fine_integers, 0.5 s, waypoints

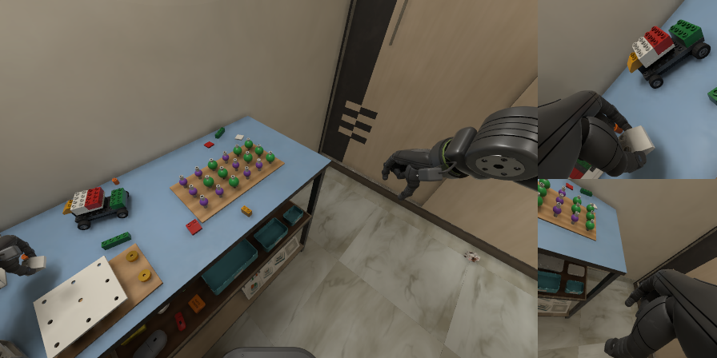R 432 -270 198, 0 -1 -100, 98 17 -1, 30, tips 13 10 105, 12 69 105, 5 36 63, -8 34 55, -18 33 50. L 315 527 72, 0 0 -100, -82 -58 0, 16, tips 13 -19 104, 13 -58 105, 5 -38 53, -8 -35 47, -18 -35 43. Base. Head 0 46. Camera 132 0 527, 70 0 -72, 0 -100 0
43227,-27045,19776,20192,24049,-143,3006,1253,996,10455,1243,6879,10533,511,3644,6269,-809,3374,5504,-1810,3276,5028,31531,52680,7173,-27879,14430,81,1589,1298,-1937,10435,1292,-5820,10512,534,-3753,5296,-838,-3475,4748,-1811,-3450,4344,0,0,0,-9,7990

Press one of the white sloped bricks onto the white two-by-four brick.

43241,-27047,19787,20196,24055,-129,3022,1217,982,10448,1238,6892,10533,512,3645,6288,-812,3375,5453,-1797,3276,5039,36838,49079,8992,-24332,19925,-47,102,1462,-3583,10023,1458,-4348,10061,534,-3747,5236,-850,-3485,4726,-1794,-3496,4294,-7,10,-2,-16,7993
